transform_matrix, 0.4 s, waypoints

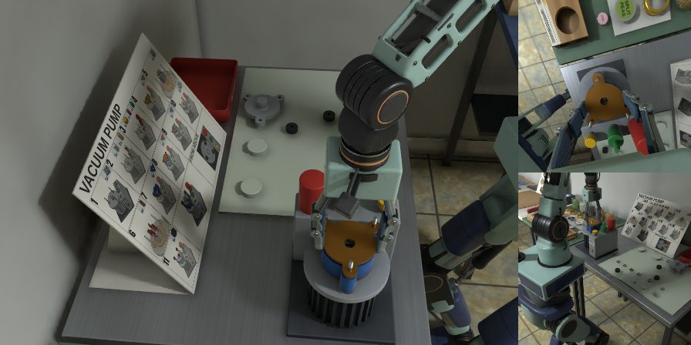R 436 143 184, 0 0 -100, 98 -18 0, 78. Base. Camera 602 641 873, -4 -68 -73, -100 9 -2
matrix: 0.182 0.983 0.000 0.436 0.983 -0.182 0.001 0.143 0.001 0.000 -1.000 0.184; gripper: 0.078
base: 0.000 0.000 0.000

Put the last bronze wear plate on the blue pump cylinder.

gripper: 0.088
